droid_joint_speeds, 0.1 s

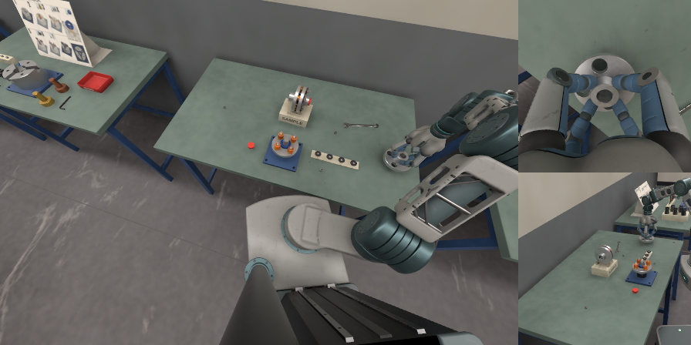R joints 110 -64 33 89 0 57 -30, 309 -469 61, 0 0 -100, 96 -27 0, 37, tips 0 -28 156, 28 0 156, 0 28 157, -28 0 156. Torso joints 585. Base. Camera 0 156 684, 42 -4 -91, -9 -100 0

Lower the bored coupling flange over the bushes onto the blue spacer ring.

[-0.03, -0.40, -0.52, 0.54, -0.06, 0.00, 0.64, 0.86, 0.000, 0.000, 0.000, 0.000, 0.000, 0.000, 0.000, 0.000, 0.000, 0.000, 0.000, 0.000, 0.000, 0.000, 0.000, 0.00]
